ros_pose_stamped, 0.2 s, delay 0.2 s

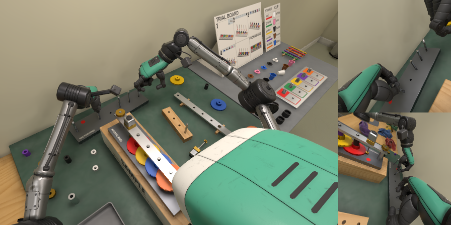R 638 -120 133, 0 0 -100, 34 94 0, 25, tips 16 19 107, 16 75 108, 6 43 74, -10 40 66, -22 39 60. L 709 70 83, 4 -6 -100, -92 39 -6, 0, tips 16 -42 123, 21 -55 126, 4 -56 125, -9 -33 67, -20 -34 61. Base. Camera 201 189 621, 48 -46 -75, -62 -78 8
right_pose: {position: {x: 0.6376, y: -0.1203, z: 0.1329}, orientation: {x: -0.172, y: -0.985, z: -0.002, w: 0.002}}
right_gripper: {position: 0.0252}
right_thumb: {thumb_x: 0.0162, thumb_y: 0.0189, thumb_z: 0.1066}
right_index: {index_x: 0.0162, index_y: 0.0751, index_z: 0.1077}
right_middle: {middle_x: 0.0061, middle_y: 0.0432, middle_z: 0.0738}
right_ring: {ring_x: -0.0101, ring_y: 0.0400, ring_z: 0.0657}
right_little: {little_x: -0.0217, little_y: 0.0391, little_z: 0.0597}
left_pose: {position: {x: 0.7088, y: 0.0697, z: 0.0827}, orientation: {x: 0.553, y: -0.832, z: 0.039, w: 0.000}}
left_gripper: {position: 0.0000}
left_thumb: {thumb_x: 0.0157, thumb_y: -0.0424, thumb_z: 0.1234}
left_index: {index_x: 0.0214, index_y: -0.0549, index_z: 0.1256}
left_middle: {middle_x: 0.0043, middle_y: -0.0560, middle_z: 0.1245}
left_ring: {ring_x: -0.0093, ring_y: -0.0325, ring_z: 0.0671}
left_little: {little_x: -0.0196, little_y: -0.0340, little_z: 0.0613}
base: {forward: 0.0000, left: 0.0000, turn_left: 0.000}

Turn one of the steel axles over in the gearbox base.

right_gripper: {position: 0.0255}
right_thumb: {thumb_x: 0.0159, thumb_y: 0.0192, thumb_z: 0.1071}
right_index: {index_x: 0.0159, index_y: 0.0754, index_z: 0.1076}
right_middle: {middle_x: 0.0061, middle_y: 0.0432, middle_z: 0.0735}
right_ring: {ring_x: -0.0101, ring_y: 0.0401, ring_z: 0.0657}
right_little: {little_x: -0.0212, little_y: 0.0391, little_z: 0.0593}
left_pose: {position: {x: 0.7087, y: 0.0695, z: 0.0803}, orientation: {x: 0.553, y: -0.832, z: 0.039, w: 0.000}}
left_gripper: {position: 0.0002}
left_thumb: {thumb_x: 0.0162, thumb_y: -0.0460, thumb_z: 0.1221}
left_index: {index_x: 0.0217, index_y: -0.0521, index_z: 0.1246}
left_middle: {middle_x: 0.0044, middle_y: -0.0543, middle_z: 0.1234}
left_ring: {ring_x: -0.0096, ring_y: -0.0324, ring_z: 0.0674}
left_little: {little_x: -0.0187, little_y: -0.0338, little_z: 0.0618}
base: {forward: -0.0001, left: 0.0000, turn_left: 0.000}
